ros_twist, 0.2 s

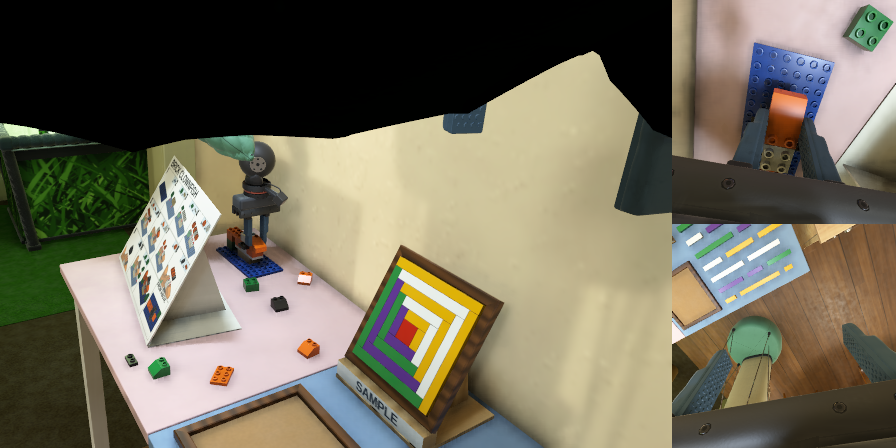R 599 -434 618, 0 0 -100, 0 -100 0, 110. L 740 667 77, 0 0 -100, -96 -27 0, 30. Base. Camera 423 -633 672, 35 86 -38, 93 -35 6

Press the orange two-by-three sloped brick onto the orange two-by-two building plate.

right_twist: {linear: {x: 0.000, y: 0.000, z: 0.000}, angular: {x: 0.00, y: 0.00, z: 0.00}}
right_gripper: {position: 0.110}
left_twist: {linear: {x: 0.000, y: 0.003, z: 0.000}, angular: {x: 0.00, y: 0.00, z: 0.00}}
left_gripper: {position: 0.021}
cmd_vel: {linear: {x: 0.000, y: 0.000}, angular: {z: 0.00}}
